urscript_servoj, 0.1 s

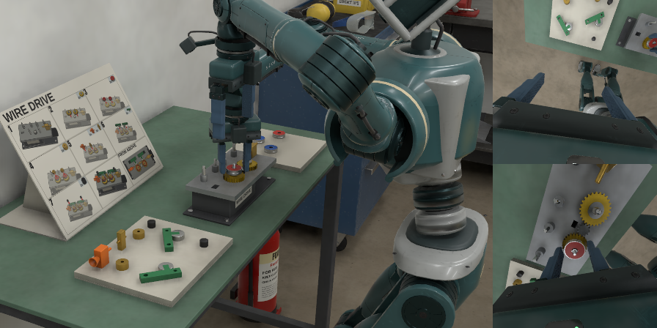R joints 94 13 -98 95 -87 82 -48, 418 14 85, 0 0 -100, -77 -64 0, 45. L joints 7 124 24 123 -46 94 -140, 286 303 320, 0 0 -100, 0 -100 0, 110. Torso joints 405. Base. Camera -234 1415 791, 37 -83 -41, -91 -42 3
servoj([1.6397, 0.2182, -1.7161, 1.6577, -1.5147, 1.4371, -0.8299]) # right
rq_move(150) # right
servoj([0.1152, 2.1559, 0.4133, 2.1448, -0.7955, 1.6399, -2.4457]) # left
rq_move(0) # left
set_torso([0.405])
set_base([0.000, 0.000, 0.0000])

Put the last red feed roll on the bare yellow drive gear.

servoj([1.6581, 0.2258, -1.6995, 1.6638, -1.4957, 1.4563, -0.8326]) # right
servoj([0.1160, 2.1558, 0.4134, 2.1454, -0.7952, 1.6402, -2.4453]) # left
set_base([0.000, 0.000, -0.0001])
